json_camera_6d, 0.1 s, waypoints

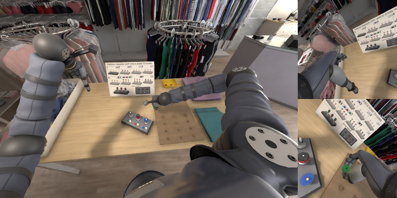R 47 58 727, 0 67 74, -24 -72 65, 22, tips 15 29 124, 24 66 125, 7 67 125, -10 42 56, -22 42 51. L -305 -84 488, 0 67 74, 47 65 -59, 96, tips 15 12 123, 21 -106 124, 4 -106 125, -13 -107 122, -28 -104 102. Base. Camera 682, 0 -67 -74
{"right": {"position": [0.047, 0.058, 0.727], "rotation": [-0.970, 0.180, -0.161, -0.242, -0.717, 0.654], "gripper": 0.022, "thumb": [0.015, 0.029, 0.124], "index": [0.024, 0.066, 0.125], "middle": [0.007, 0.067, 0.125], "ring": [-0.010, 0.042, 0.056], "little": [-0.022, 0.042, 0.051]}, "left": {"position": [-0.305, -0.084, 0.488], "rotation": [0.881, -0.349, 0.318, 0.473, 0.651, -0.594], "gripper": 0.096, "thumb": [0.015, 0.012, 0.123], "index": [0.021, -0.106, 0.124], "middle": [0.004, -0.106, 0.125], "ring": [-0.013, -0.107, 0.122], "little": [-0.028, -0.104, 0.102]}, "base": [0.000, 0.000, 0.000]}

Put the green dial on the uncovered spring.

{"right": {"position": [0.005, 0.049, 0.720], "rotation": [-0.970, 0.180, -0.161, -0.242, -0.718, 0.653], "gripper": 0.008, "thumb": [0.015, 0.036, 0.123], "index": [0.023, 0.064, 0.124], "middle": [0.006, 0.063, 0.124], "ring": [-0.011, 0.042, 0.056], "little": [-0.021, 0.042, 0.050]}, "left": {"position": [-0.305, -0.084, 0.489], "rotation": [0.881, -0.349, 0.318, 0.472, 0.651, -0.594], "gripper": 0.096, "thumb": [0.015, 0.012, 0.123], "index": [0.021, -0.106, 0.124], "middle": [0.004, -0.106, 0.125], "ring": [-0.013, -0.107, 0.122], "little": [-0.028, -0.104, 0.102]}, "base": [0.001, 0.000, 0.000]}
